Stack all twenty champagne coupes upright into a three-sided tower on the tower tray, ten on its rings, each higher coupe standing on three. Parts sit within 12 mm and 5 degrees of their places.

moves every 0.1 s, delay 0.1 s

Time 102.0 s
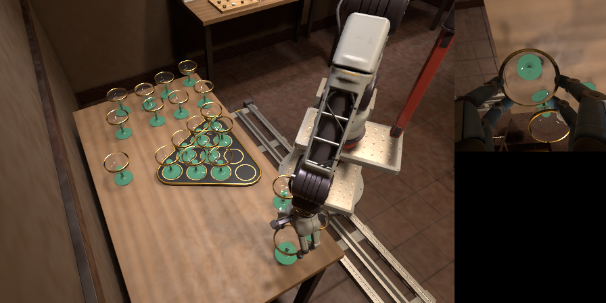C548 R543699350500600500461500592079t518451646i518546646m482536646r482464646e568557396

R500491499t500512500i500479498m500491499r500509499
R500492500m500492499r500508499
Rt500511500i500483499m500497500r500503500
Rt500509500i500487499m500503500r500497500
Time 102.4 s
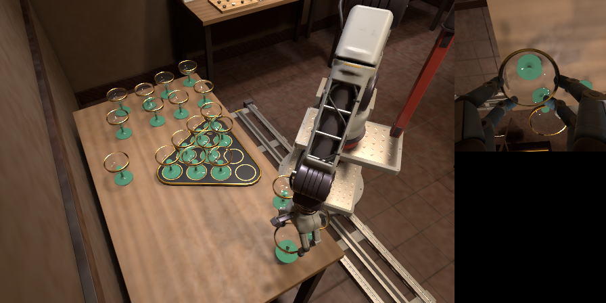C548 R543696350500600500461500592078t518451646i518545646m482528645r482472645e569556398

Rt500507500i500489500m500506501r500494501
Rt500506500i500490500m500507501r500493501
R499499500t500505500i500492500m500507501r500493501
R496499502i500490499m500503500r500497500
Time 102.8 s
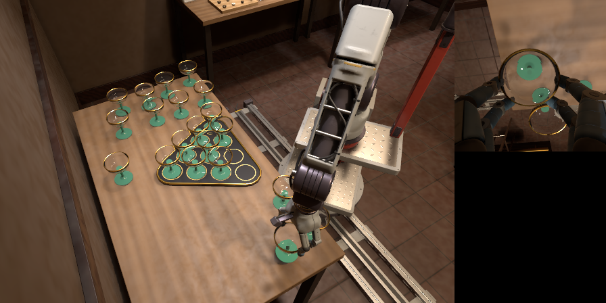C548 R543696350500600500461500592079t518451646i518546647m482535646r482465646e569556399

R492498505500501500500t500508500i500484499m500497500r500503500
R487497508500502500500t500511500i500480498m500491499r500509499
R483496510500503500500t500512500i500479498m500491499r500509499
R480496512500503500500i500482498m500495499r500505499
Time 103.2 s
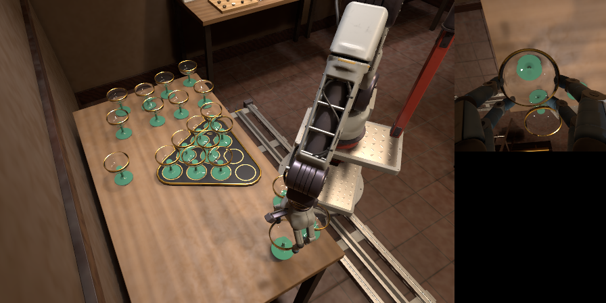C548 R538695353500600500463500593078t518451646i518545647m482529646r482471646e567556401

R477495515500503500500t500509500i500486499m500502500r500498500
R475495520500504500500t500507500i500488499m500506501r500494501
R474494524500505501500t500506500i500490499m500507501r500493501
R477494529500506501500t500505500i500492499m500506500r500493500
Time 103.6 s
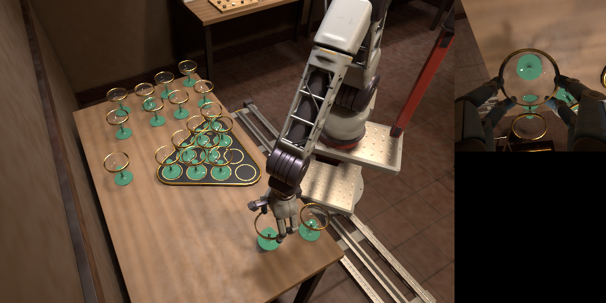C548 R529693360501600500468500595078t518451646i518546647m482532646r482468646e563555404

R481494534500506500500m500505500r500495500
R485495537500506500500t500507500i500487499m500499500r500501500
R487494538501506501500t500511500i500481498m500493499r500508499
R488494538501506501500t500512500i500479498m500490499r500510499
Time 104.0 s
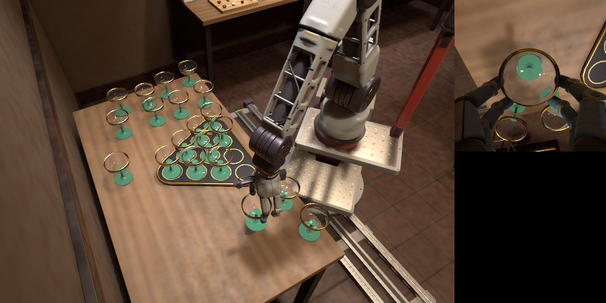C548 R521690377500600500478500597078t518451646i518546646m482534646r482466646e561551415

R488494538500505500500i500481499m500493499r500507499
R489495538500505500500t500509500i500485499m500499500r500500501
R490494537501506500500t500507500i500488499m500505501r500495501
R493495537501506500500t500506500i500489500m500507501r500493501
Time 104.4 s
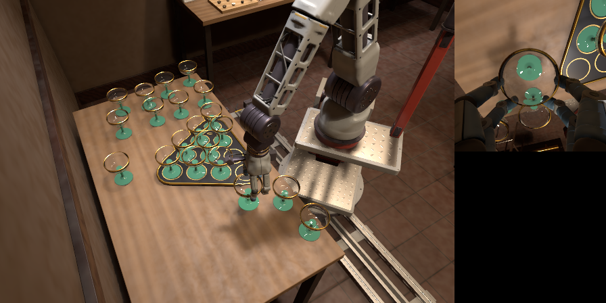C548 R516688393500600499486501599078t518451646i518546647m482529646r482470646e561548424

R494496537501505500500t500505500i500491500m500507501r500493500
R496497537500505501500i500492499m500506500r500494500
R497498536500505501500t500506500i500489499m500501500r500499500
R500498535501505500500t500509500i500482498m500495499r500505499
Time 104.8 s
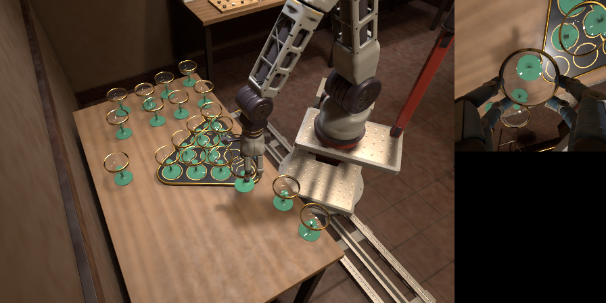C548 R514687409500600499494501600079t518451646i518546646m482536646r482463646e563546432

R501498533501505500500t500511500i500479498m500491499r500509499
R501498533501505500500t500512500m500492499r500508499
R501499534501504500500t500510500i500483499m500497500r500503500
R500499533500504500500t500508500i500487499m500503500r500497500
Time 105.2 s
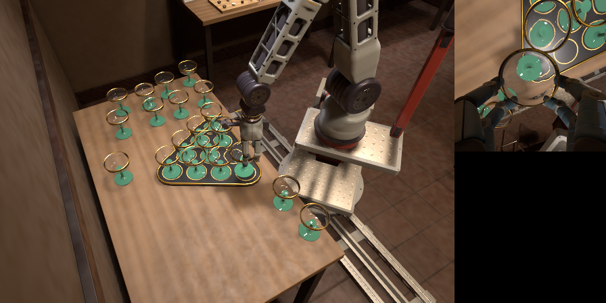C548 R515686423500600500501500600078t518451646i518545646m482528645r482472645e565545439

R499499532500503500500t500506500i500489500m500506501r500494501
R497500531501502500500i500491500m500507501r500493501
R496500530t500505500i500492500m500506501r500494501
R495500529i500490499m500503500r500497500
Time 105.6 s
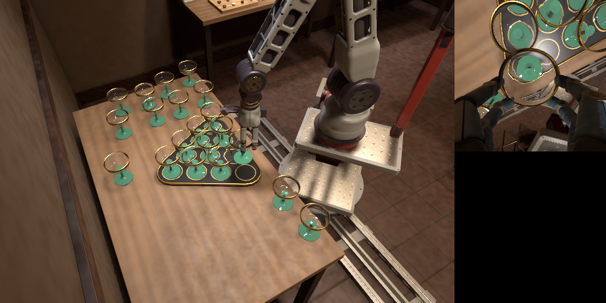C548 R514686436500600500504500600079t518451646i518546647m482535646r482465646e565545444

R494501527t500508500i500484498m500497499r500503499
R494507522t500511500i500480498m500492499r500508499
R495512515t500512500i500479498m500491499r500509499
R496515508t500511500i500482499m500495500r500505500
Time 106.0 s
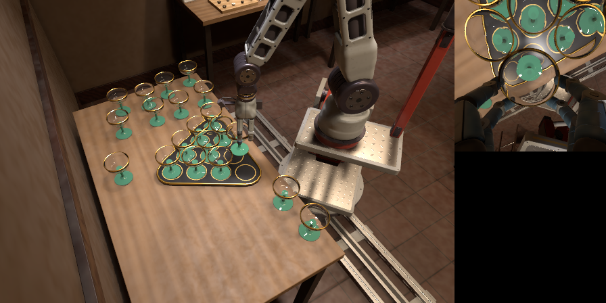C548 R511688445500600500504500600078t518451646i518545646m482531646r482469645e562545447

R497516504t500509500i500486499m500502500r500498500
R498517501t500507500i500489499m500506501r500494501
R498516500t500506500i500490499m500507501r500493501
R498512499t500505500i500491500m500506501r500494501
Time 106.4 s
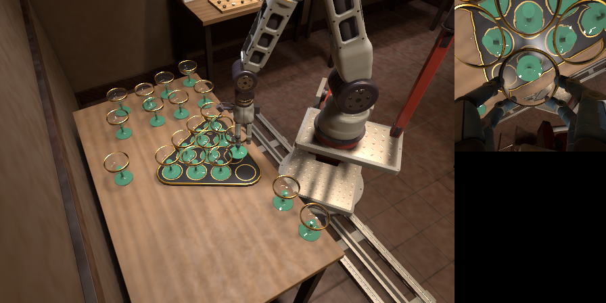C548 R510696447500600500504500600078t518451646i518546647m482533646r482467646e552549447

R499509500i500492500m500505500r500495500
Rt500507500i500488499m500500499r500500499
R500501500t500510500i500482498m500494499r500506499
Rt500512500i500479498m500491499r500509499
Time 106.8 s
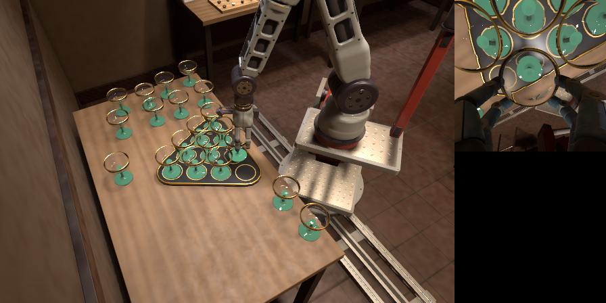C548 R510699447500600500504500600078t518451646i518546646m482534646r482466646e550550447

Ri500481498
R499500500t500509500i500485499m500499500r500501500
R498501500500500502500t500507500i500488499m500504501r500496501
R497503500500500504500t500506500i500490500m500507501r500493501
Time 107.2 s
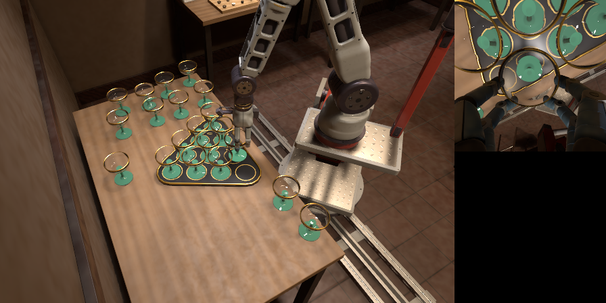C548 R509699447500600500504500600078t518451646i518545646m482529645r482471645e549550447

R498503501500500505500t500505500i500491500m500507501r500493501
R497503501500500505500i500492499m500505500r500495500
R498503501500500504500t500506500i500489499m500501500r500499500
R499503501500500503500t500509500i500482498m500494499r500506499
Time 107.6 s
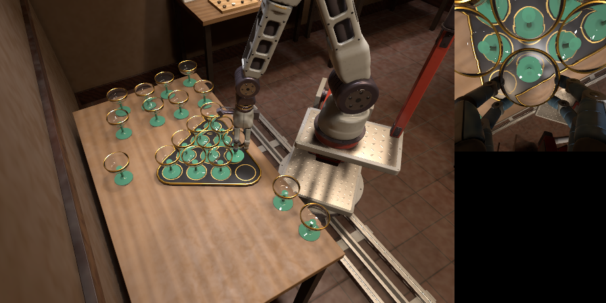C548 R508700447493600500504500600079t518451646i518546646m482536646r482464646e549550447

R500502500t500511500i500479498m500491499r500509499
R500502500i500480498m500492499r500508499
R500502500t500510500i500484499m500498500r500502500
R500502500t500508500i500487499m500504500r500496500
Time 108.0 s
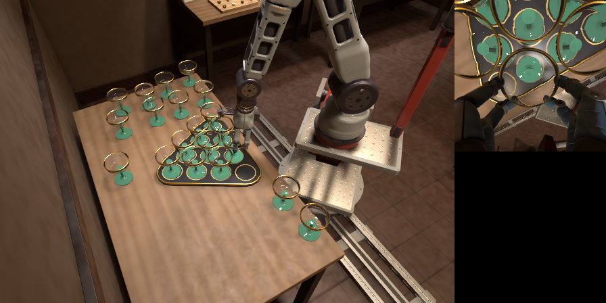C548 R508701447491600500504500600077t518451646i518545646m482528645r482472645e548551447

Rt500506500i500490500m500507501r500493501
Rt500505500i500491500m500507501r500493501
Ri500492500m500506501r500494501
Ri500491500m500502500r500498500
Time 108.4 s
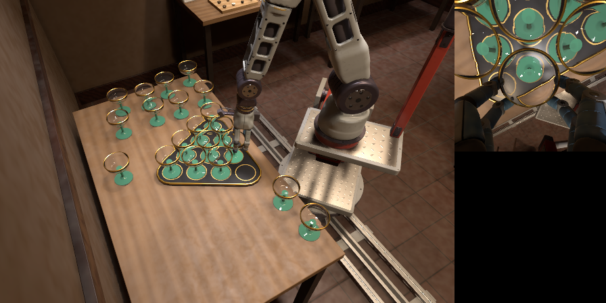C548 R508702447491600500504500600078t518451646i518545646m482535646r482465646e548551447

Ri500490500m500498500r500502500
Rt500502500i500497500m500498500r500502500
Rt500499500i500501500m500499500r500501500
Rm500501500r500499500
Rt500499500i500501500m500502500r500498500
Rt500499500i500501500m500503500r500497500
Rt500497500i500503500m500504500r500496500
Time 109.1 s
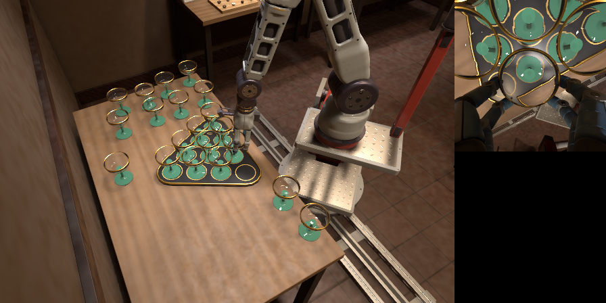C548 R508702447491600500504500600082t518449646i518547646m482536647r482463646e548551447

Rt500494500i500506500m500509500r500491500
Rt500493500i500509500m500515500r500485500
Rt500496500i500506500m500515500r500486500
Rt500500501i500502500
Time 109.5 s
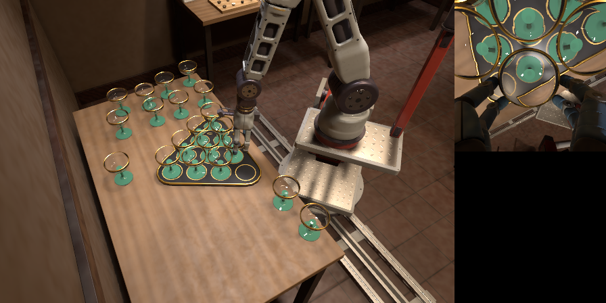C548 R508702447491600500504500600097t518442646i518555647m482550647r482450647e548551447

Rt500502500m500504500
Rt500503500r500498500
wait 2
R502500500500500498500t500501500
R504500500500500496500t500499500i500501500m500501500r500499500
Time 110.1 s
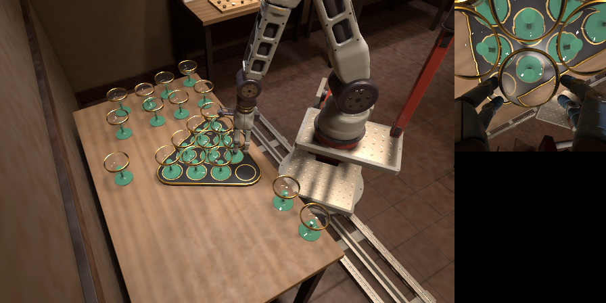C548 R508702447492600500504500600094t518445647i518555647m482554647r482446647e548551447

R505499500500500495500
R504496500500500495500m500502500r500498500
R504492500500500496500t500498500i500502500m500503500r500497500
R503490500
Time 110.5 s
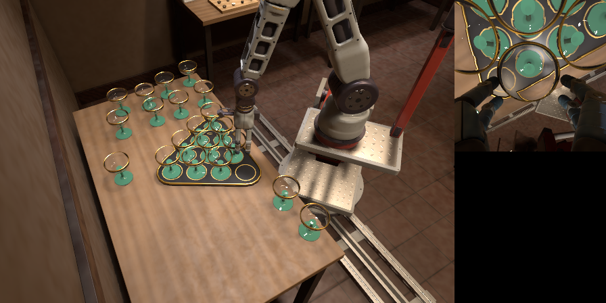C548 R510701447498600500504500600096t518444647i518556647m482556647r482444647e548551447

R502493500500500499500
hold
hold
R500491500t500499500i500501500m500501500r500499500
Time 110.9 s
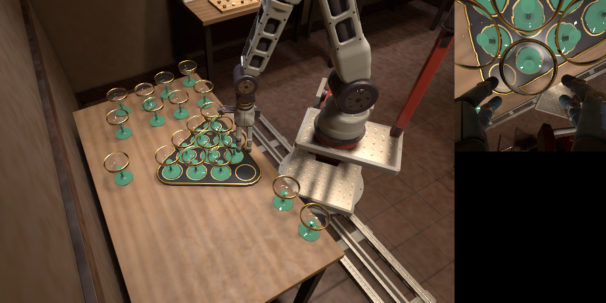C548 R511698447500600500504500600098t518443647i518557647m482557647r482443647e551550447

R500481499t500497500i500503500m500503500r500497500
R501476492t500498500
R502477482
R504485467
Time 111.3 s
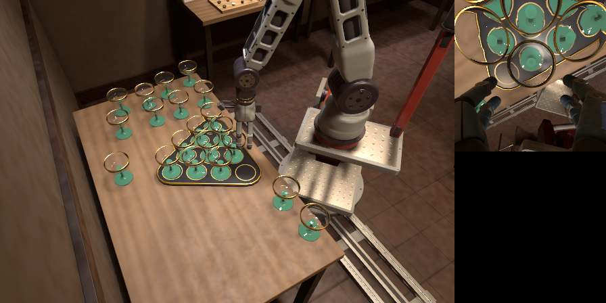C548 R511689443500600500504500600103t518440647i518560647m482560647r482440647e561546446

R505494456
R505499451
R506499450
R509500450
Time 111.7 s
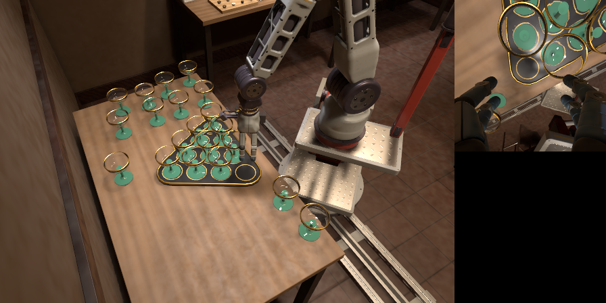C548 R514688424500600501504499600103t518440647i518560647m482560647r482440647e563546438

R512500450
R516500451
R520500453
R526501457
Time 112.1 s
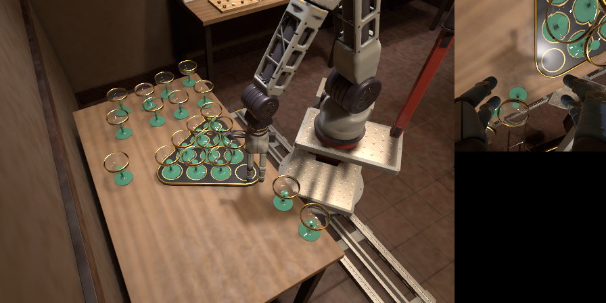C548 R519687405499600501504499600103t518440647i518560647m482560647r482440647e564546432

R530501460499499499500
R534500463
R537500465
R540500467
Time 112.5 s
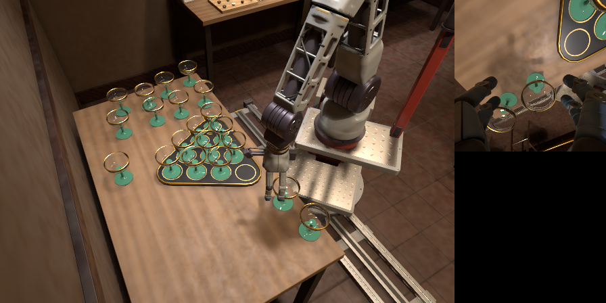C548 R532687389500600501503499600103t518440647i518560647m482560647r482440647e569546425

R541501468
R541501469
R540502470
R535507474
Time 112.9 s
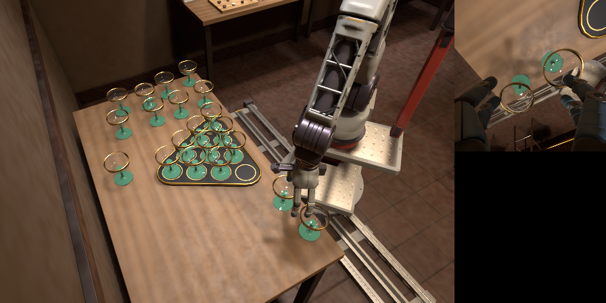C548 R550687375500600501503499600103t518440647i518560647m482560647r482440647e576546419

R529513479
R519518487
R509518494
R502512499
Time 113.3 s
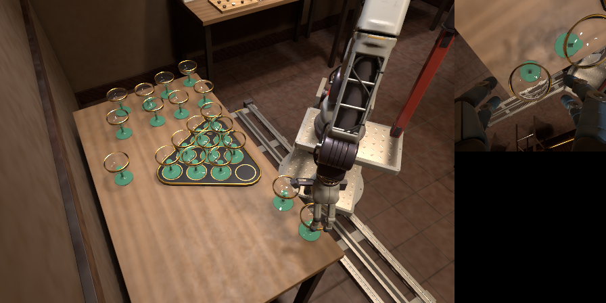C548 R560694367500600501503499600103t518440647i518560647m482560647r482440647e578549409

hold
hold
hold
R501508501
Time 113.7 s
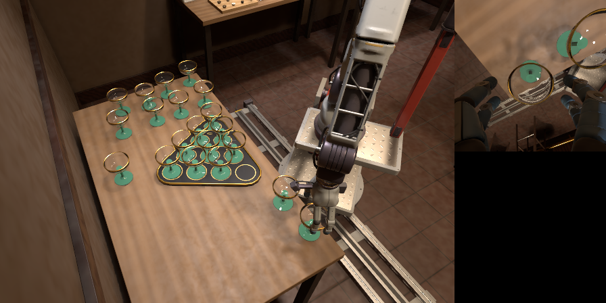C548 R560695367500600500503500600103t518440647i518560647m482560647r482440647e578549408

R502516502
R501519502
R500516501
R500510500
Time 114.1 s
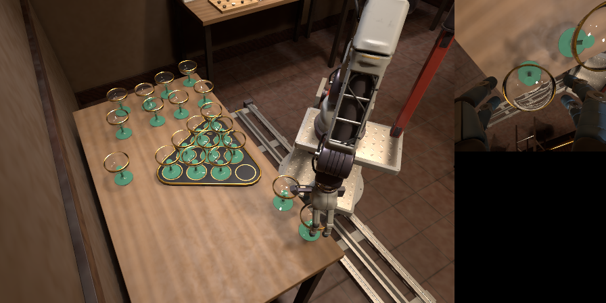C548 R561702368500600500503500600103t518440647i518560647m482560647r482440647e575553402

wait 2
Rt500503500i500498500m500499500r500501500
Rt500507500i500495500m500496500r500505500
Rt500510500i500492500m500492500r500508500
Rt500510500i500490500m500490500r500510500
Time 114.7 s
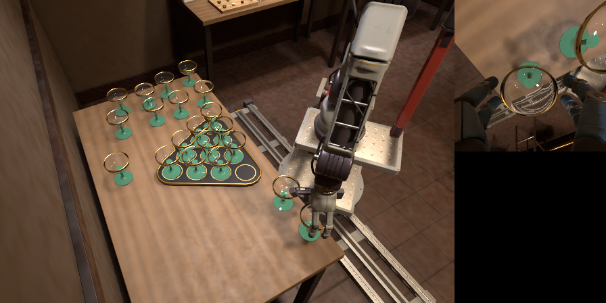C548 R561703368500600500503500600098t518444647i518558647m482559647r482441647e575553401

Ri500489500m500489500r500511500
Rt500504500i500489500m500489500r500511500
Rt500501500i500495500m500491500r500505500
Rt500491500i500495500m500496500r500505500
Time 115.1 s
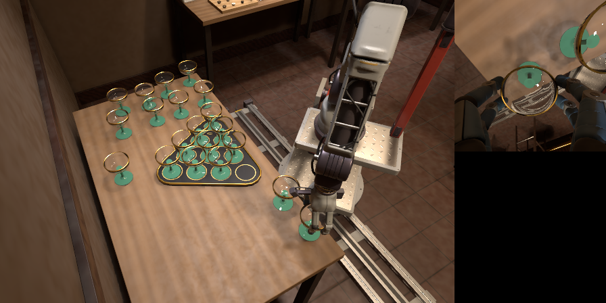C548 R561703368500600500503500600074t518453647i518544647m482545647r482455647e575553401

Rt500497500i500497500r500504500
Rt500503500i500491499m500492499r500509499
Rt500510500i500486499m500486499r500515499
Rt500509500i500486499m500486499r500516499
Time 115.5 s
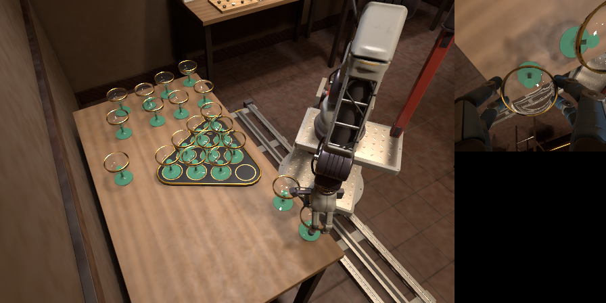C548 R561703368500600500503500600074t518452647i518542646m482542647r482455647e575553401

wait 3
Rt500506500
hold
hold
R500494500
R499486500
R498478500
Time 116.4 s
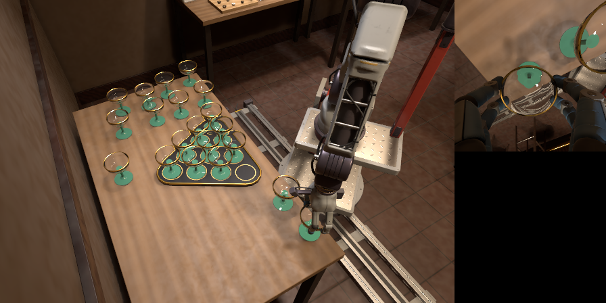C548 R561702368500600500503500600072t518453647i518541647m482542647r482455647e575553402

R493475498
R479480493500501500500
R464490487
R454496483500502500500
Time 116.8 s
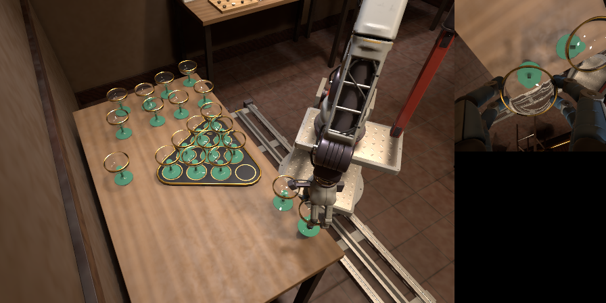C548 R554693366500600500504500600072t518453647i518541647m482542647r482455647e575549409

R451498483
R449499490500503501500
R450499499500505501500
R454499515500507501500
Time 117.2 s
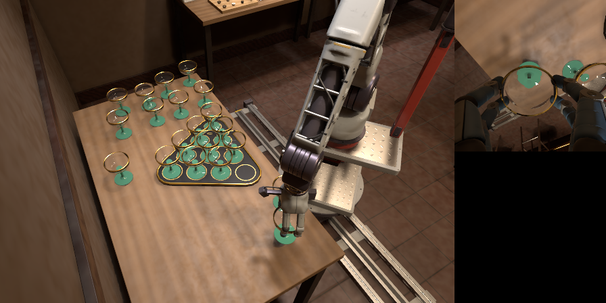C548 R533692361500600500508500600072t518453647i518541647m482542647r482455647e564554406

R460499529500509500500
R467499540500510500500
R473499545500510501500
R478499547500510501500
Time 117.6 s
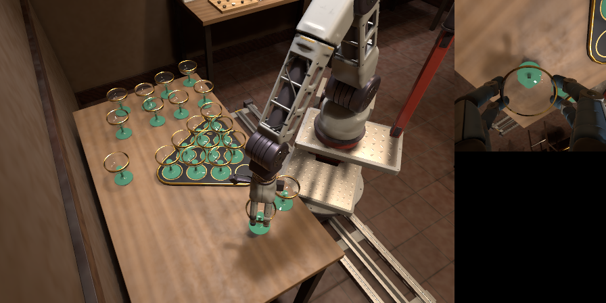C548 R519692371501600500519500598072t518453647i518541647m482542647r482455647e558554412

R482500548501511501500
R488500550501511500500
R496500551500510500500
R503501552500510500500
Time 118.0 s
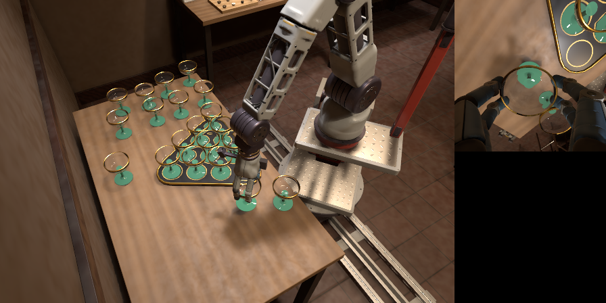C548 R511692392500600500534500594072t518453647i518541647m482541647r482455647e555551422

R508501552501509501500
R510501550501509500500
R510502545501508500500
R506508535501506500500
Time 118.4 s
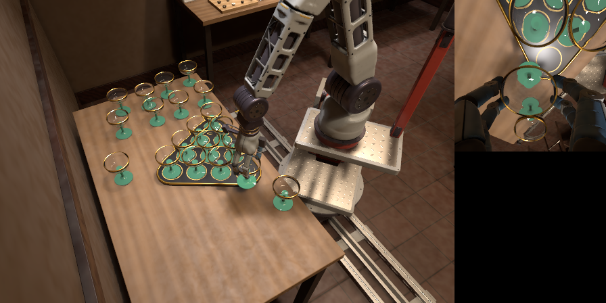C548 R514692416500600499549501587072t518453647i518541647m482541647r482455647e558548435

R502512524501504500500
R499514513
R498512506
R498508502
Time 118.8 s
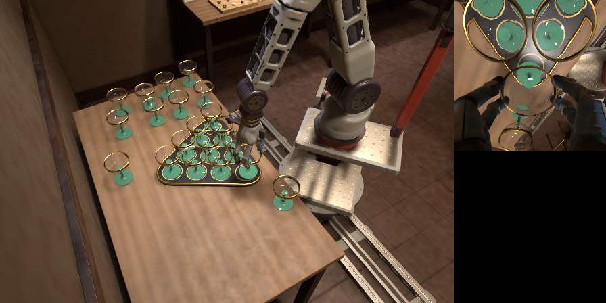C548 R515697426500600500553500585072t518453647i518541647m482541647r482455647e553550436

hold
hold
hold
R499501500
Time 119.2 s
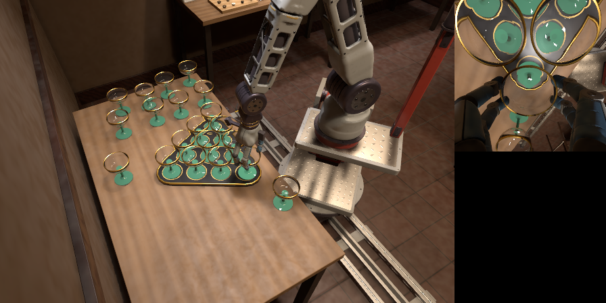C548 R514699426500600500553500585072t518453647i518541647m482541647r482455647e552550436

R498503502
R498504502
R499504502
R499503501
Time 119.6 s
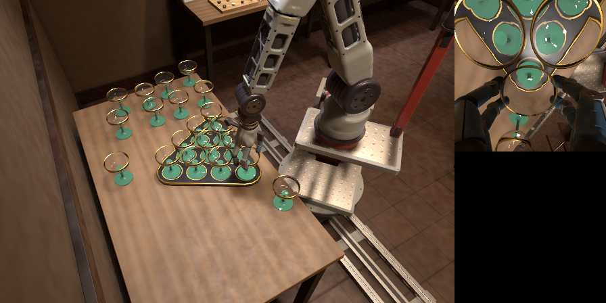C548 R513700427500600500553500585072t518453647i518541647m482541647r482455647e550551436

R500502501
R500501500
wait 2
Rt500503500i500494500m500494500r500508500
Rt500499500i500499500m500499500r500500501
Ri500501500m500501500r500499500
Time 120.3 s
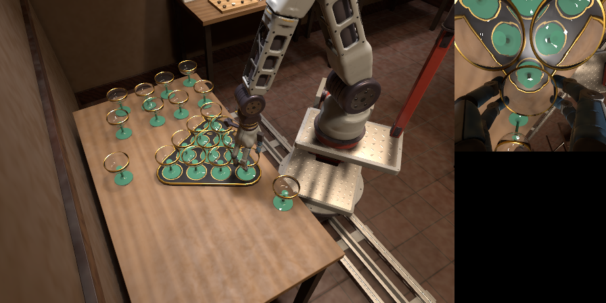C548 R513701427500600500553500585075t518451647i518543647m482543647r482453647e549551436

hold
Rt500499500i500501500m500501500r500500499
Ri500501500m500501500r500499500
Rt500495500i500505500m500505500r500495500
Rt500492500i500512500m500511500r500491500
Rt500490500i500514500m500513500r500490500
Rt500492500i500512500m500512500r500491500
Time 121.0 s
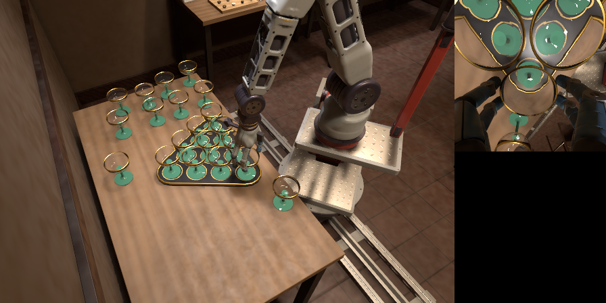C548 R513701427500600500553500585090t518445647i518551647m482551647r482447647e549551436

Rt500496500
Rt500499500
Rt500501500
hold
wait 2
